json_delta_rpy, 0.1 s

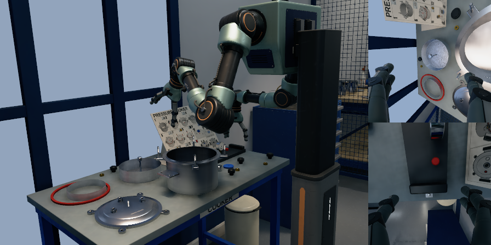R 487 -282 86, 0 0 -100, 100 4 0, 115, tips 0 -67 145, 12 66 147, -12 66 147. L 434 284 320, 58 0 -81, -81 0 -58, 126, tips 0 75 145, 12 -74 147, -12 -74 147. Base. Camera -636 1160 556, 72 -67 -20, -69 -73 -4

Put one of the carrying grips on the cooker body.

{"right": {"rotation": {"roll": -0.1, "pitch": -0.1, "yaw": -0.1}}}
